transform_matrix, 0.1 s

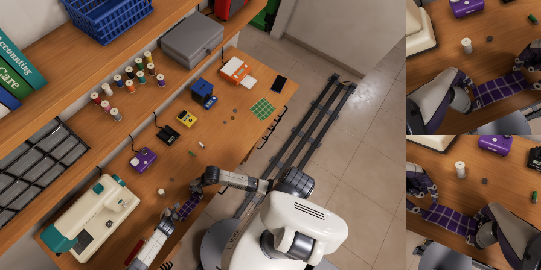R 372 -60 807, -39 38 -84, 91 0 -42, 18, tips 15 24 124, 15 70 125, 6 43 74, -10 40 66, -21 39 60. L 386 78 808, -39 -38 -84, -91 0 42, 18, tips 15 -24 124, 15 -70 125, 6 -44 74, -10 -40 66, -21 -39 60. Base. Camera 207 145 2098, 26 -35 -90, -78 -62 2
right matrix: 0.160 0.905 -0.394 0.372 0.927 0.000 0.376 -0.060 0.340 -0.425 -0.839 0.807; gripper: 0.018; thumb: 0.015 0.024 0.124; index: 0.015 0.070 0.125; middle: 0.006 0.043 0.074; ring: -0.010 0.040 0.066; little: -0.021 0.039 0.060
left matrix: 0.157 -0.907 -0.392 0.386 -0.926 0.003 -0.377 0.078 0.342 0.422 -0.839 0.808; gripper: 0.018; thumb: 0.015 -0.024 0.124; index: 0.015 -0.070 0.125; middle: 0.006 -0.044 0.074; ring: -0.010 -0.040 0.066; little: -0.021 -0.039 0.060
base: 0.000 0.000 0.000

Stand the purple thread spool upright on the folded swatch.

right matrix: 0.160 0.905 -0.394 0.372 0.927 0.000 0.376 -0.060 0.340 -0.425 -0.839 0.809; thumb: 0.015 0.023 0.124; little: -0.021 0.039 0.059
left matrix: 0.157 -0.907 -0.392 0.386 -0.927 0.003 -0.376 0.078 0.342 0.422 -0.840 0.810; thumb: 0.015 -0.024 0.125; index: 0.015 -0.070 0.126; middle: 0.006 -0.043 0.074; ring: -0.010 -0.040 0.065
